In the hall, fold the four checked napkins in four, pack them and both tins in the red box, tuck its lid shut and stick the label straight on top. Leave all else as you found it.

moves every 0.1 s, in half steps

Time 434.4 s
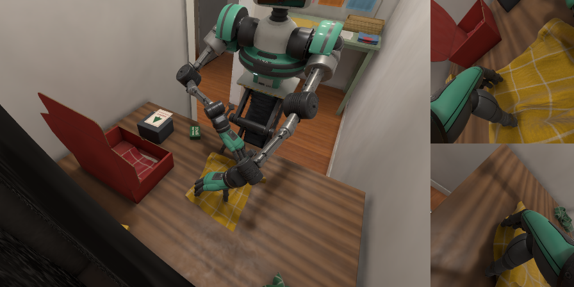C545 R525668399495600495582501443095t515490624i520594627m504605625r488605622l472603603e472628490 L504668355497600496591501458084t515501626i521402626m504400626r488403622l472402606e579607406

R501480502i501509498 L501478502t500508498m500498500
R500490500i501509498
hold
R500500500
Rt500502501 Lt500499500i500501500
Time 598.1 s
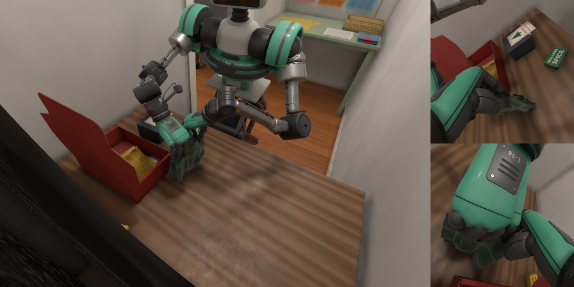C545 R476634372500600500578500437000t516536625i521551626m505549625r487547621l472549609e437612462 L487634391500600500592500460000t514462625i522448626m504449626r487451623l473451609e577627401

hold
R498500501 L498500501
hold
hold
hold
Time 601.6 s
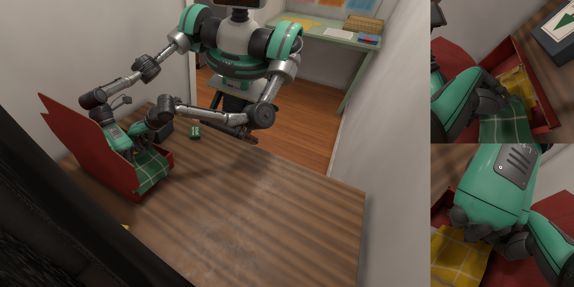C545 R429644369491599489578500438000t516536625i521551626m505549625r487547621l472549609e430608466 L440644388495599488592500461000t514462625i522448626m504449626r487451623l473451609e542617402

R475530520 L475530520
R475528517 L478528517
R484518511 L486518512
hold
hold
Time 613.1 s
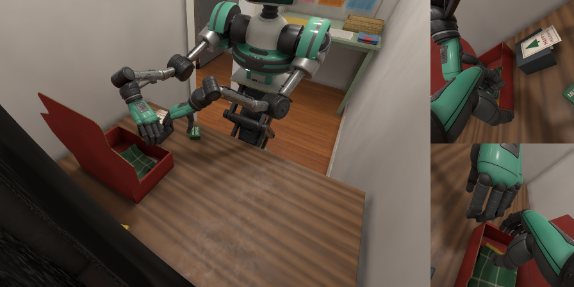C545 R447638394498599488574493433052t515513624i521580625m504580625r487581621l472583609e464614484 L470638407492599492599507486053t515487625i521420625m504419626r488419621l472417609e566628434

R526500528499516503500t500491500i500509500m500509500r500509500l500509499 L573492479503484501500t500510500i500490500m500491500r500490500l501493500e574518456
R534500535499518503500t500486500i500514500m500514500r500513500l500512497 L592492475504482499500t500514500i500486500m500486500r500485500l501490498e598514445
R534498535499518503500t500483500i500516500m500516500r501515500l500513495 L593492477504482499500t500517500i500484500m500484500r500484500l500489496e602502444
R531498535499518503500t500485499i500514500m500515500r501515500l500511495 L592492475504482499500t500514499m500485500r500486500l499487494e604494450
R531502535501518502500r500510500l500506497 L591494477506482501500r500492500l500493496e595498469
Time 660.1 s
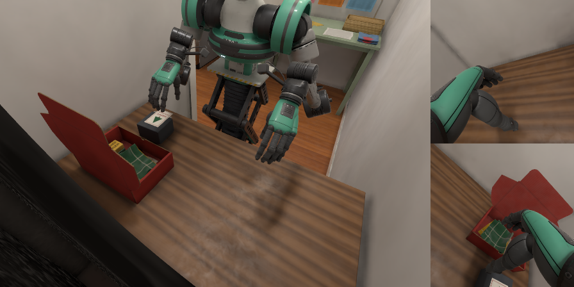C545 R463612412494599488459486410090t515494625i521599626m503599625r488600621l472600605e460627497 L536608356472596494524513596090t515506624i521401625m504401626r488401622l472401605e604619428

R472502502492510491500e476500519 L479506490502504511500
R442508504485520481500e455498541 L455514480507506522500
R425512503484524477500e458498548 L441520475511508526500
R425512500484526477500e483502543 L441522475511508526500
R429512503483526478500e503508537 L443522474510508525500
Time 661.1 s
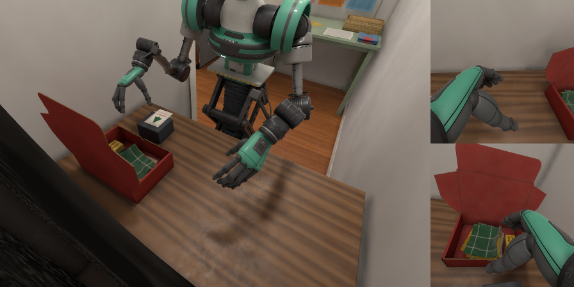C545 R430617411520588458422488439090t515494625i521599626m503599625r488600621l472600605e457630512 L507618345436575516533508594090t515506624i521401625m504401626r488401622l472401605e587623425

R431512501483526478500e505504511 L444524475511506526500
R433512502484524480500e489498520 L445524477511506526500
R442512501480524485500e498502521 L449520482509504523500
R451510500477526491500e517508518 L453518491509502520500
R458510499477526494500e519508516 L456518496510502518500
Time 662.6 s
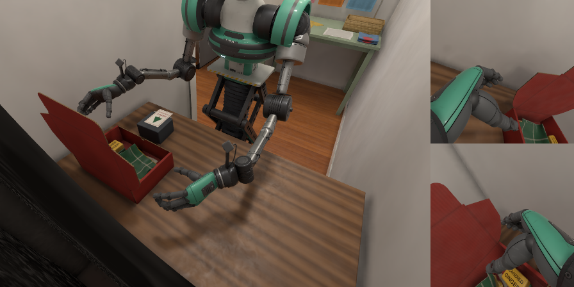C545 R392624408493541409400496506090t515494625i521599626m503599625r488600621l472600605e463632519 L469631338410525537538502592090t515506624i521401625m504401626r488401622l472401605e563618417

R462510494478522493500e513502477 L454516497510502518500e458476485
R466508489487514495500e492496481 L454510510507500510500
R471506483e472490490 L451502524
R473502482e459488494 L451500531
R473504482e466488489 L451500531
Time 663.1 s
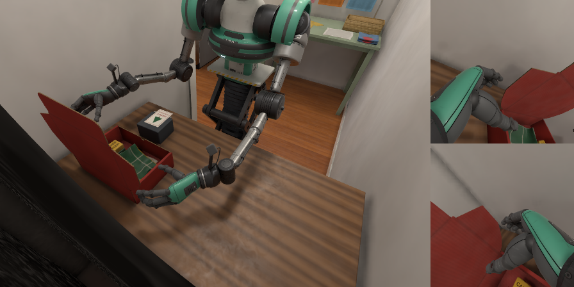C545 R383626404486534407401500515090t515494625i521599626m503599625r488600621l472600605e460631515 L456633343409518538539500592090t515506624i521401625m504401626r488401622l472401605e554615417

R474504479e476490483 L451500531
R476504480e484490480 L456498528
R485504489e491496487 L474500518
Re497498495
hold
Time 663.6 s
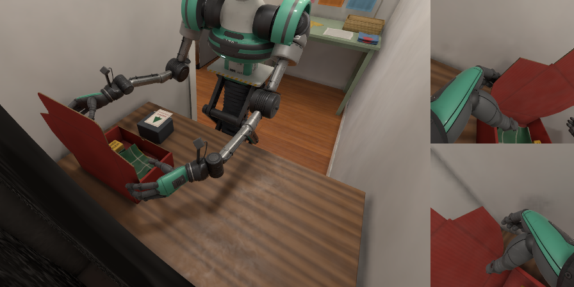C545 R379627400486534407401500515090t515494625i521599626m503599625r488600621l472600605e456629511 L448633348409518538538500592090t515506624i521401625m504401626r488401622l472401605e551615419

L500498500
hold
hold
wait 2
R498498501
hold
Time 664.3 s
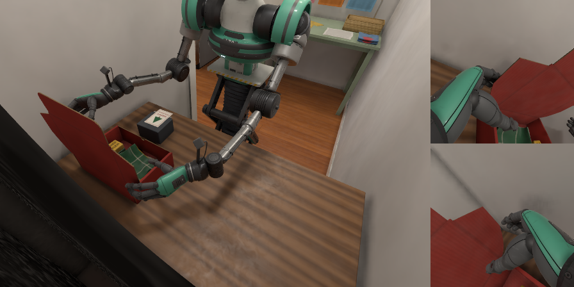C545 R379627401486534407401500515090t515494625i521599626m503599625r488600621l472600605e456629511 L448633348409518538538500592090t515506624i521401625m504401626r488401622l472401605e550615419

hold
R500500500
hold
L503500505
L509500513
L514500520
L514498520
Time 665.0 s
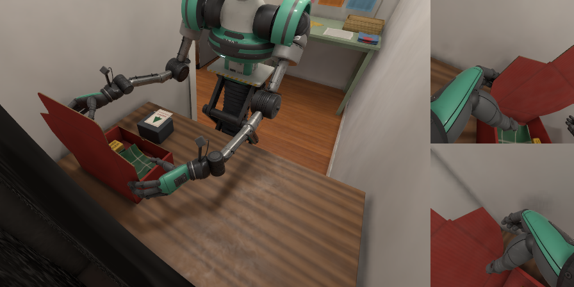C545 R379627400486534407401500515090t515494625i521599626m503599625r488600621l472600605e455629511 L450633350409518538538500592090t515506624i521401625m504401626r488401622l472401605e553618422

L514498520e528518510
L512498521e532516507
L509500523e530514508
L507498524e526512509
L505500525e525512507
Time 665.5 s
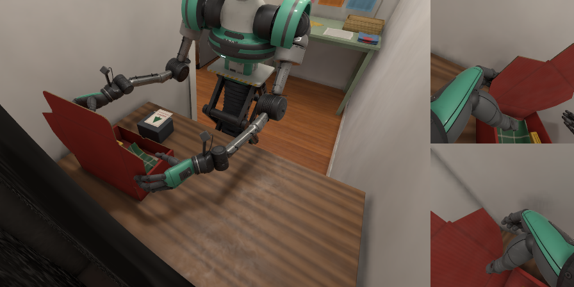C545 R379627400486534407401500515090t515494625i521599626m503599625r488600621l472600605e455629511 L453633355409518538538500592090t515506624i521400625m504401626r488401622l472401605e560622424

L503498525e523510506
L500498524e521508505
L498498526e519506504
L498500521e514504503
L498500511e506502501
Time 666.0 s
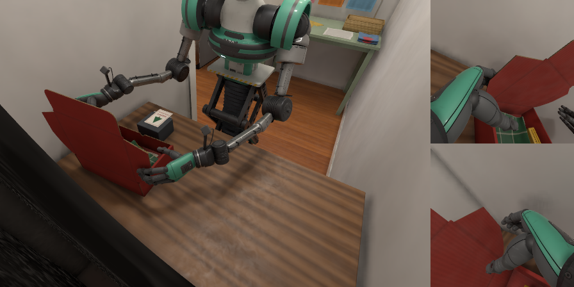C545 R379627400486534407401500515090t515494625i521599626m503599625r488600621l472600605e455629511 L453633362409518538538500592090t515506624i521400625m504401626r488401622l472401605e566624425

hold
hold
hold
Li499501500
R500500500503502501500t500502500i500499500m501497500r500497500l500501500
R503508501511506498500t500508500i500493500m501492500r500491500l500496502
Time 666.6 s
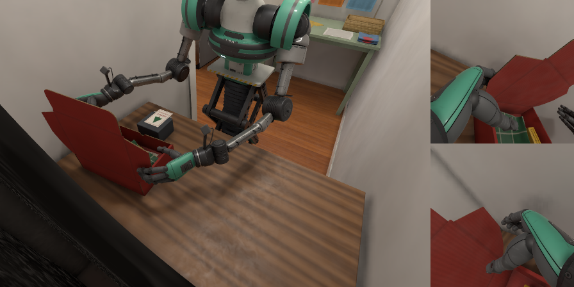C545 R379627401485536408401500516087t515496625i521598626m504597625r488598621l472600605e456629511 L453633362409518538538500592090t515506624i520401625m504401626r488401622l472401605e566624425

R506516498523508494500t500511500i500490499m500488500r500488500l501492504
R507520495529510492500t500511500i500491499m500488500r500488500l501489504e494494477
R507520495530512491500t500510500i500491500m500488500r500488500l500489502e483488478
R507522495529512492500t500510500i500488500m500488500r500488500l500489501e475484481 Li501500500
R506522498530512494500t500510500i500488500m500495500r500495500l500489500e479484476
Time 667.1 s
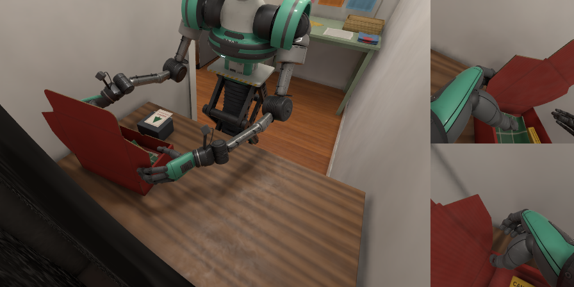C545 R380634400480558421403501526051t515513625i521580626m504578625r488578621l473582609e453627506 L453633362409518538538500592090t515506624i521401625m504401626r488401622l472401605e566624425

R506522498530510491500t500508500i500495500m500495500r500496500l500495500
R505520497530510491500t500502500i500497500l500497500
R505520494530510491500m500499500e484480462 Li500500501
R505522494529512492500t500506499i500494500m500498500l500499500e477476467
R501526494524510493500t500502500i500499500m500499500e480478468
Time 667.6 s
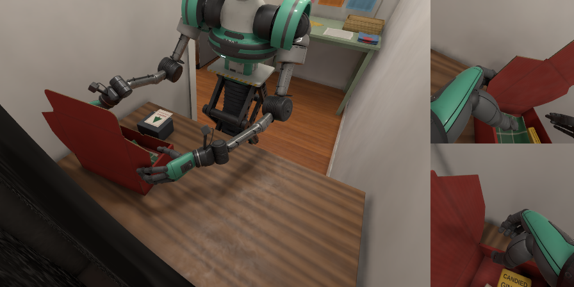C545 R382640400478578442406500535038t515520624i521572626m504574625r488575621l473577609e449623497 L453633362409518538538500592091t515506624i521400626m504401626r488401622l472401605e566624425

R498530494522508493500e489480466 Li500502500
R496532491519508492500e487476467
R496528491517508493500m500501500e482474471
R497518495509506496500e488482482
R499506498503502498500
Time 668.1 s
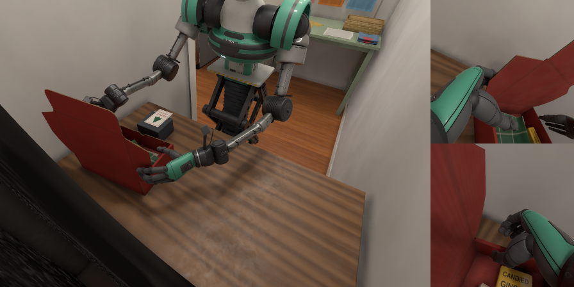C545 R381648399479586454409500541040t515519625i521574625m504575625r488575621l472577609e446617490 L453633362409518538538500592090t515506624i521401626m504401626r488401622l472401605e566624425

hold
hold
R500512500
R500524500
R502530499
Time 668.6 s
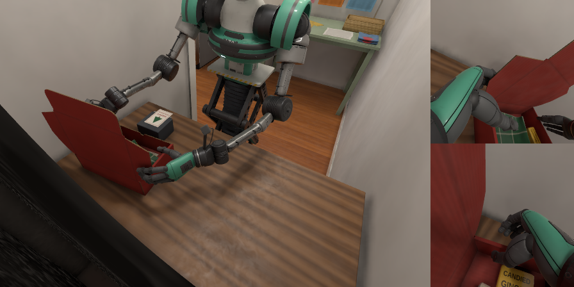C545 R381651398479587454409500541040t515519625i521574625m504575625r488575621l472577609e446617489 L453633362409518538539500592090t515506624i521401626m504401626r488401622l472401605e566624425

R502528499
R502528499
R500526500
R500516500
R501506502 Li500500499
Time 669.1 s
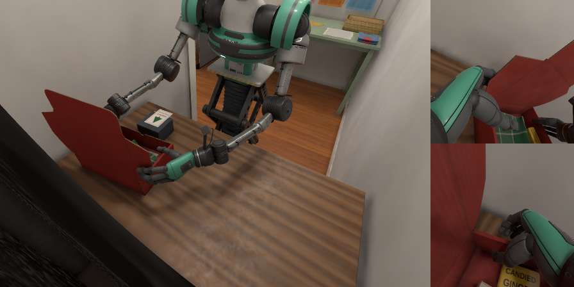C545 R381657398479586454409500541040t515519625i521574625m504575625r488575621l472577609e447617489 L453633362409518538538500592090t515506624i521401626m504401626r488401622l472401605e566624425

hold
hold
Li500499500
Rt500504500i500496500m500497500r500497500l500497500
Rt500506500i500495500m500495500r500495500l500495500 Li500500501
Ri500495500m500495500r500495500l500495500
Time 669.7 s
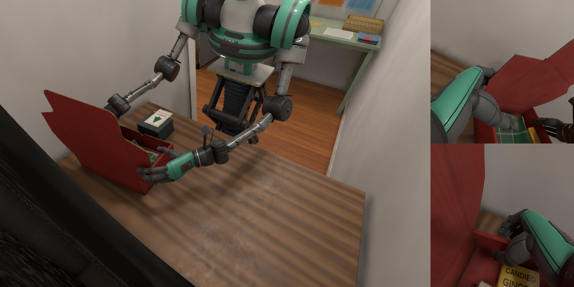C545 R381657398479586454409500541034t515523625i521571626m504572625r488573621l472574609e447618489 L453633362409518538538500592091t515506624i521400625m504401626r488401622l472401605e566624425

Rt500505500i500495500m500495500r500495500l500495500
Rt500505500i500495500m500495500r500495500l500495500
Rt500505500i500494500m500495500r500495500l500495500
Rt499505500i500494500m500495500r500495500l500495500 Li500501500
Rt499505500i500494500m500495500r500495500l500495500
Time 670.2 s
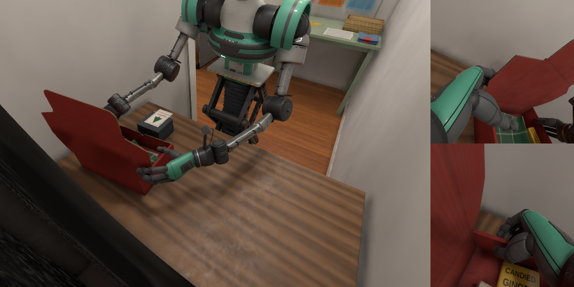C545 R381657398479586454409500541018t515530625i521562626m504564625r488565622l472566609e447618489 L453633362409518538538500592090t515506624i521400625m504401626r488401622l472401605e566624425

Rt500505500i500494500m500495500r500495500l500495500
Rt500506500i500494500m500495500r500495500l500495500
Rt500500499i500494500m500495500r500495500l500495500
Rt500500499i500494500m500495500r500495500l500495500 Li499501500
Ri500499499m500495500r500495500l500495500
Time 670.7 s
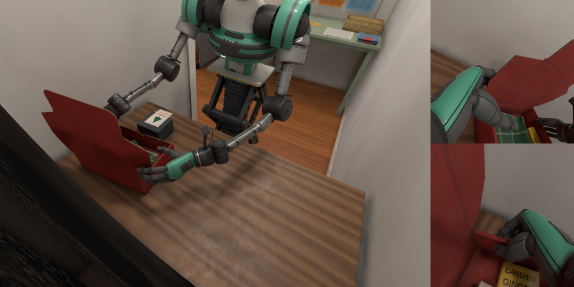C545 R381657398479586454409500541008t515532625i521555627m504556626r488557622l472558609e447618489 L453633362409518538538500592090t515506624i521401625m504401626r488401622l472401605e566624425

Rm500494500r500495500l500495500
Rt501510498i499493498m500499499r500493500l501493500
Rt502523492i499485495m500496497r500497499 Li500499500
Rt504534485i498481492m500493495r501495497l501498499 Li501499500
Rt504535484i498481492r501493497l501497499
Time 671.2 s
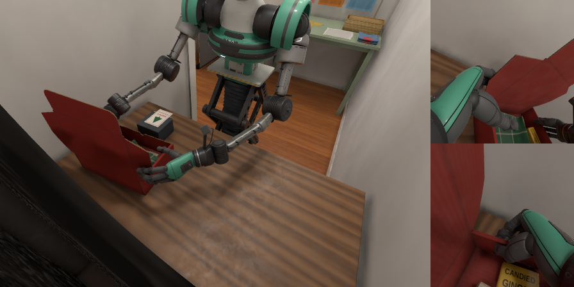C545 R381657398479587454409500541004t515533624i523552626m504553625r487553622l472552610e447618489 L453633362409518538538500592090t515506624i521401625m504401626r488401622l472401605e566624425

Rt504535483i496481491m501493496r501495498
Rt504535484
Ri498480491m501493497r501494497
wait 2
R500504500
R500508500
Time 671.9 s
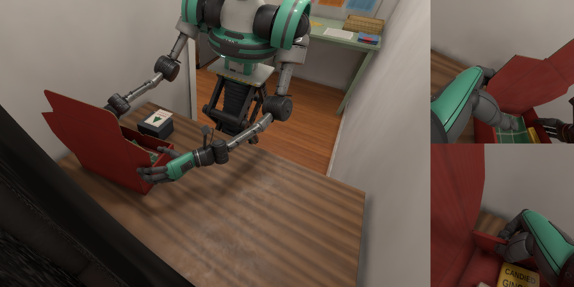C545 R381657398479586454408500540004t515534624i520552626m504553625r487552622l471552610e447618489 L453633362409518538538500592090t515506624i521401625m504401626r488401622l472401605e566624425

R500510500
R502512499
hold
hold
L506500498
L516500499
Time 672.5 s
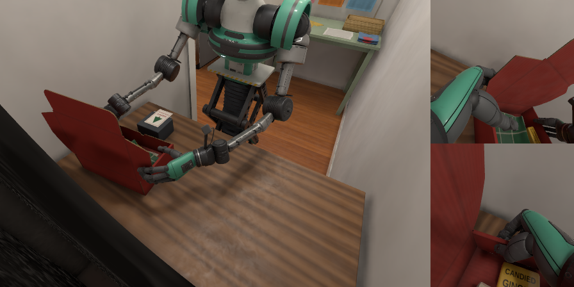C545 R381657398479586454408499540004t515534624i520552626m504553625r487552622l471552610e447618489 L454632362409518538539500592090t515506624i521400625m504401626r488401622l472401605e566624425

L519502504
L518500509
Rt504534484m500494497l502496499 L515500514
L512500518i499501500
L507500522
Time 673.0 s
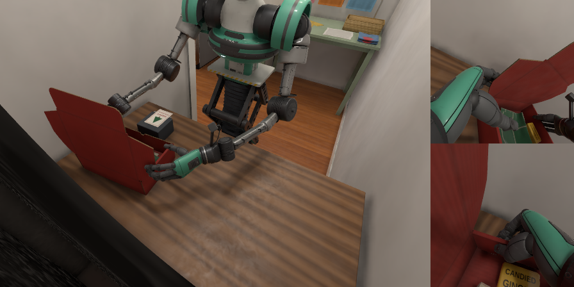C545 R381657398479586454408499540004t514533624i520552626m504553625r487552622l471552610e447618489 L458632365409518538538500592091t515506624i521400625m504400626r488399622l472401605e571626428

L501502523m500501499
L497502524i500501501
L494500523m500502500
Rm501495498 L494498516r500502500
R500512500 Lr500503500
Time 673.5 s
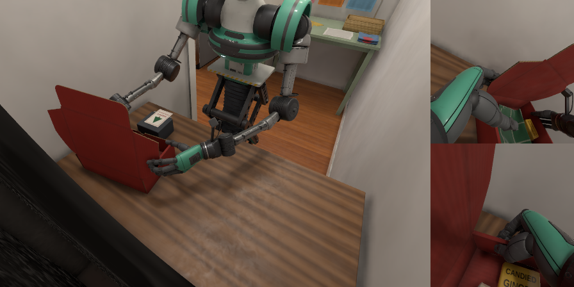C545 R381657398479586454408499540004t514533624i520552626m504553625r487553622l471552610e447618489 L458632370409518537538500593092t515506624i520400626m504399625r487399621l472401605e574628431

L496502505i501502500m500503500
Lm500504500
Lm500504501r500503501
L500500500
L506500501r500503501
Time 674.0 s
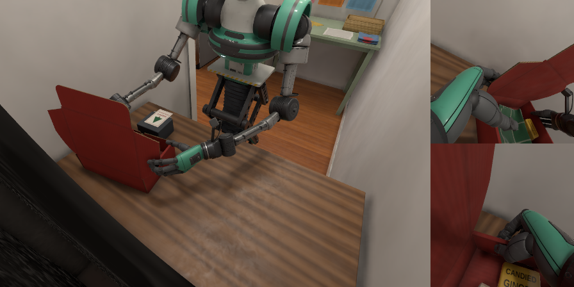C545 R381657398479586454408499540004t514533624i520551626m505553625r487553622l471553610e447618489 L459633370409518537538500593090t515506624i521401626m504401625r487400621l472401605e575628431

L504500509
L501500516i499500500m501503500
L496500519i500499500
Rm500496498l501494498 L491502523
L487502523
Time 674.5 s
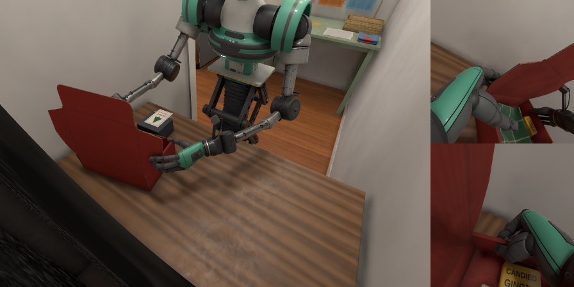C545 R381657398479586454408499539004t514533624i519551626m505553625r487553622l471553611e447618489 L460633374409518537538500593091t515506624i521400626m504401625r487400622l472401605e577629433

L486500522
L489500515
Lm500503501
hold
Li499501500
Lm499503501r501501500
L495500496
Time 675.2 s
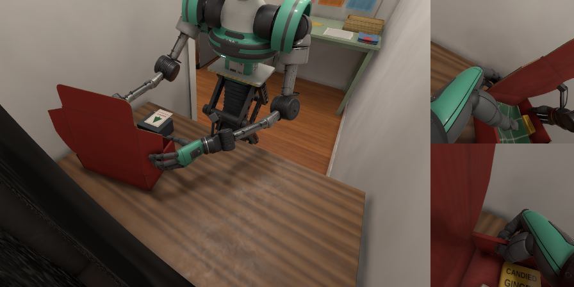C545 R381657398480586454408499539004t514533624i519551626m505553625r487553622l471553611e447618490 L459632376409518537537501593091t515506624i521400625m504400625r487401622l472401605e577629434

Rm500497499l502493497 L498498487500500500500i500501500
L499498481500498500500
L501496480r499500500
L502494479501498502500
L504496478500496500500m501502500r500499500
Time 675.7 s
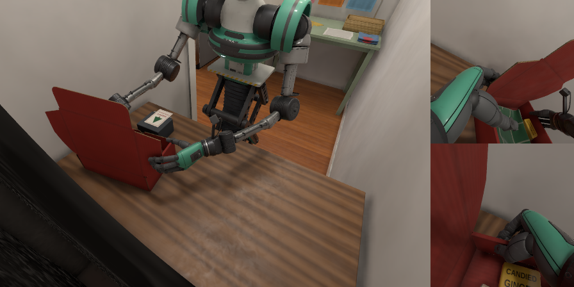C545 R381657398480586454408499539004t514533625i519551626m504553625r487553622l471553610e447618490 L459631371408517536536501593090t515506624i521401625m503401626r487401622l472401605e576628432

L504496481501490502500r500499500
L502492482501484502500m501501499
L499492484502482503500m500500499
L498492482501480504500m500498499e491508516
L498492482499480503500m500498500e490506517
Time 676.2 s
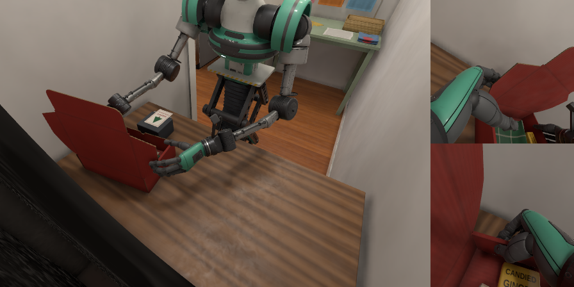C545 R381657398480586454408499539004t514533625i519551626m504553625r487552622l471552610e447618489 L460629366404515523523501597089t515506624i521401625m504402625r487400622l472401605e575629434

L499492484501482502500e486506519
L498496489501488502500e490504514
Le495502506
hold
L499500498
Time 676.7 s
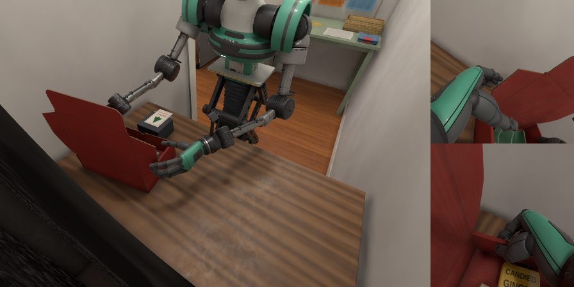C545 R381657398480586454408500540004t514533625i519551626m504553625r487552622l471552610e447618489 L460628364402514515515500599090t515506624i521401625m504401625r487400622l472401605e573630437

hold
L499500498
Rm499498499l503494498
L496502498
hold
Rm500499500
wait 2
L494498485500502500500t500494500i500505500m500505500r500505500l500504502
